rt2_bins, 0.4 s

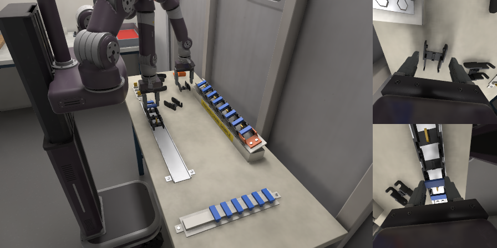R 256 25 62, 0 0 -100, -100 1 0, 47. L 494 221 49, -1 0 -100, -100 8 1, 76. Base. Camera 50 -938 658, 30 75 -59, 93 -36 2

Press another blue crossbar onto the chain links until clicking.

0 128 127 125 128 128 128 155 129 125 122 127 126 130 49 128 128 128
